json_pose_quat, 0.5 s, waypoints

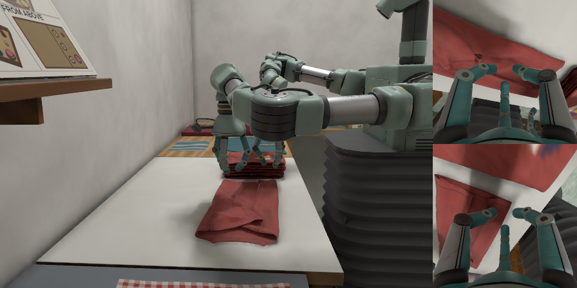R 386 -109 79, 0 0 -100, -99 14 0, 32, tips 0 -24 147, 21 12 146, -20 12 147. L 509 63 105, -1 0 -100, 74 -67 -1, 32, tips 0 24 146, 21 -12 146, -21 -12 146. Base. Camera 430 1054 368, 11 -97 -20, -99 -11 -2
{"right": {"position": [0.386, -0.109, 0.079], "rotation": [0.002, -0.655, 0.755, 0.001], "gripper": 0.032, "thumb": [0.000, -0.024, 0.147], "index": [0.021, 0.012, 0.146], "middle": [-0.020, 0.012, 0.147]}, "left": {"position": [0.509, 0.063, 0.105], "rotation": [0.002, -0.914, -0.405, 0.002], "gripper": 0.032, "thumb": [0.000, 0.024, 0.146], "index": [0.021, -0.012, 0.146], "middle": [-0.021, -0.012, 0.146]}, "base": [0.000, 0.000, 0.000]}

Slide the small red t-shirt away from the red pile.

{"right": {"position": [0.375, -0.109, 0.064], "middle": [-0.020, 0.012, 0.146]}, "left": {"position": [0.537, -0.047, 0.084], "rotation": [0.000, -0.949, -0.315, 0.000]}}
